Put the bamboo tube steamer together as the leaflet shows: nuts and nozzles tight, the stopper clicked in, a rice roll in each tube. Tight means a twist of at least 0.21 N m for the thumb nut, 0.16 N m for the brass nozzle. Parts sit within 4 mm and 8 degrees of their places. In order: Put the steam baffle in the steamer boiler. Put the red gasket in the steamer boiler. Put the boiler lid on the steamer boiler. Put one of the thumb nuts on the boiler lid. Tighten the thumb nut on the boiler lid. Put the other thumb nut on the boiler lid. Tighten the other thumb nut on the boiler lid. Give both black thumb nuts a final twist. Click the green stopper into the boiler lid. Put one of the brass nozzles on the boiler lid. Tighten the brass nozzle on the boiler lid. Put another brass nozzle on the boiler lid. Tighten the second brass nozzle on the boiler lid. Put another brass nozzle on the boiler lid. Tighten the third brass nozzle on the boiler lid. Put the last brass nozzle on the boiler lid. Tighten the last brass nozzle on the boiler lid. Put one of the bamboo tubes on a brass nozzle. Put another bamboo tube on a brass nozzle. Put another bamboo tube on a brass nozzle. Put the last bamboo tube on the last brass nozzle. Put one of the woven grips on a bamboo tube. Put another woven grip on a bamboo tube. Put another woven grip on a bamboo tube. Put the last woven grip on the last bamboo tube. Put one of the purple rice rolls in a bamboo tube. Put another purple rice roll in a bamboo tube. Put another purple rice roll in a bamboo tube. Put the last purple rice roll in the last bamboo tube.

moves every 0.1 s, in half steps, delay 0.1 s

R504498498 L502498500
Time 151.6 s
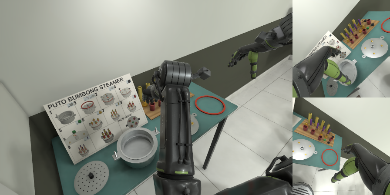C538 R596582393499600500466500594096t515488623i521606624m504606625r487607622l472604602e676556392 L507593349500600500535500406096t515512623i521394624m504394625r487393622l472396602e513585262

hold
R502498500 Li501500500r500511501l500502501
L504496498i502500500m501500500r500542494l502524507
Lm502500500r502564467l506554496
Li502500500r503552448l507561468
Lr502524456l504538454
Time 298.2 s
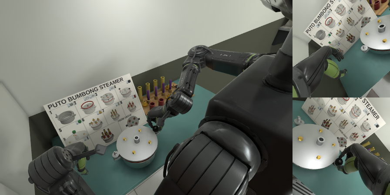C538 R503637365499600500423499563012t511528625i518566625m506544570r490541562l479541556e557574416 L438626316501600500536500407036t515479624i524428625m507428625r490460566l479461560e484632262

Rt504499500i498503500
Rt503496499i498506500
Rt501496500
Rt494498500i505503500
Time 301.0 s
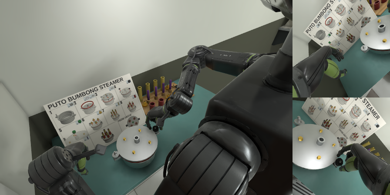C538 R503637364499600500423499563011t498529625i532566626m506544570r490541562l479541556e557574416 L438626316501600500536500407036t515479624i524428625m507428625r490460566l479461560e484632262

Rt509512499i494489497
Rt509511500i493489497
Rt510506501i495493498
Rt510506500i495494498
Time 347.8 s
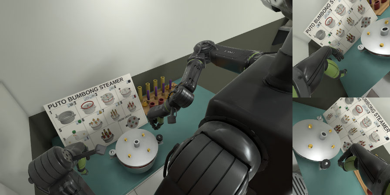C538 R503637365499600499406499534000t512542624i517549625m506544570r490541562l479539556e565571421 L438626316501600500536500407036t515479624i524428625m507428625r490460566l479461560e484632262

Rm500500497r500500497l500500498
Rm500500497l500501498
Rm500500497r500501497l500501498
Rm500500497l500501498
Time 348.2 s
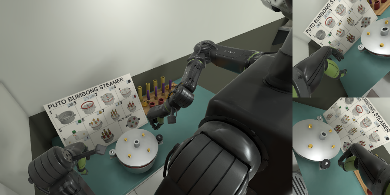C538 R503637365499600499406499534000t512542623i517549625m506544567r490541559l479540553e565571421 L438626316501600500536500407036t515479624i524428625m507428625r490460566l479461560e484632262

Rm500500497r500501498l500501498
Rm500501498r499501498
Rm500501498l500501499
Rm500501499r499501499
Rr500501499
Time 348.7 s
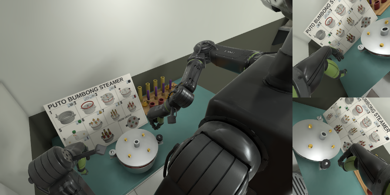C538 R503637365499600499406499534000t512542623i517549625m506545563r490542556l478542551e565571421 L438626316501600500536500407036t515479624i524428625m507428625r490460566l479461560e484632262

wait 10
R504498500500504500500
R504498500500508500500
R502498498500508500500
R502498498500508502500
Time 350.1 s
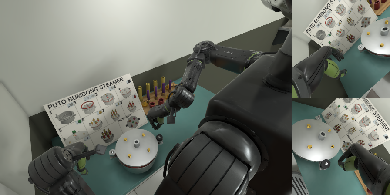C538 R503637365499600499407500537000t512542623i517549625m506545563r490543556l478542551e565571421 L438626316501600500536500407036t515479624i524428625m507428625r490460566l479461560e484632262

R502498500500508502500
R502498500500508500500
R502498500500508500500
R504498500500508500500
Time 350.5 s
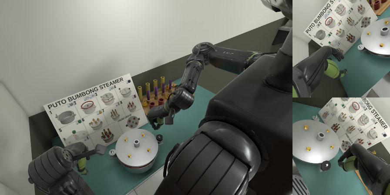C538 R503637364499600499410499543000t512542623i517549625m506545563r490543556l478542551e563573420 L438626316501600500536500407036t515479624i524428625m507428625r490460566l479461560e484632262

R504498500500508500500
R502498500500508500500
R502498500500506500500
R502498500500506500500
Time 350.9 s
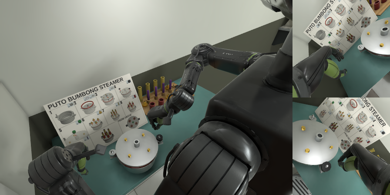C538 R503637364499600499412499548000t512542623i517549625m506545563r490543556l478542551e562574419 L438626316501600500536500407036t515479624i524428625m507428625r490460566l479461560e484632262

R502498500500508500500
R502498500500508500500
R504498500500508500500
R504498500500508500500
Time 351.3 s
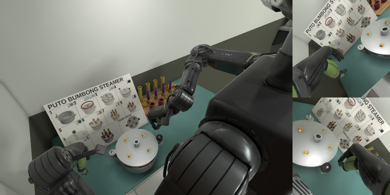C538 R503637364499600499415500552000t512542623i517549625m506545563r490543556l478542551e561574418 L438626316501600500536500407036t515479624i524428625m507428625r490460566l479461560e484632262

R502498500500508500500
R502498500500508502500
R502498500500508502500
R504500500502508500500
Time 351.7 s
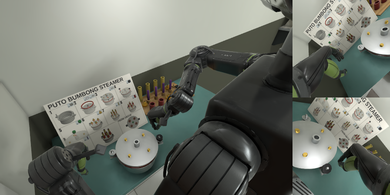C538 R503637364498600499418499558000t512542623i517549625m506545563r490543556l478542551e560575417 L438626316501600500536500407036t515479624i524428625m507428625r490460566l479461560e484632262

R502500500500508500500
R502498500500508500500
R504498500500508500500
R504498498500506500500
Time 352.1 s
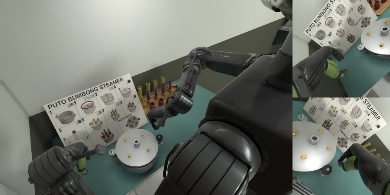C538 R503637365499600500422499562000t512542623i517549625m506545563r490543556l478542551e559576416 L438626316501600500536500407036t515479624i524428625m507428625r490460566l479461560e484632262

R502498500500506500500
R502498500500508500500
R502498500500506500500
hold
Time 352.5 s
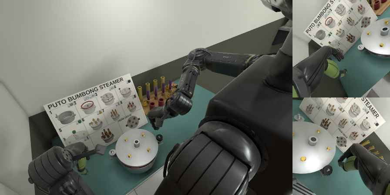C538 R503637364499600500425499566000t512542623i517549625m506545563r490543556l478542551e558577415 L438626316501600500536500407036t515479624i524428625m507428625r490460566l479461560e484632262

hold
Rt507529485i506471483
Rt505517492i503483491m500499503r500499502l500499501
Rt503492500i499508500m500498507r500498506l501498505
Rt503477501i497526501m500499507r500497507l500499506
Rt502476501i498523501m500500506r500499507l501498507
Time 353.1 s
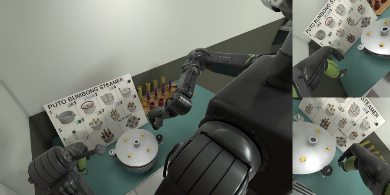C538 R503637364499600500425499567000t513541623i518550625m506544566r490541558l478541552e557577415 L438626316501600500536500407036t515479624i524428625m507428625r490460566l479461560e484632262

Rt501481501i499521500m500500502
Rm500500502r500500502
Rm500500503r500500502l500500501
hold
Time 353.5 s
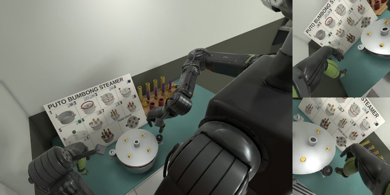C538 R503637364499600500425499567027t515517624i516576625m507544571r490540565l479539559e557577415 L438626316501600500536500407036t515479624i524428625m507428625r490460566l479461560e484632262

hold
hold
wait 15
R504498500500488500500
R504498500500474500500
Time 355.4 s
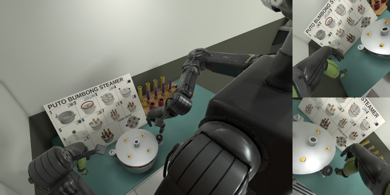C538 R503637364499600500425499567029t515516624i516577625m506544574r490540566l479539560e557577415 L438626316501600500536500407036t515479624i524428625m507428625r490460566l479461560e484632262

R504498502500468500500
R504498500500466500500
R502498500500466502500e523480517
R502498500500468502500
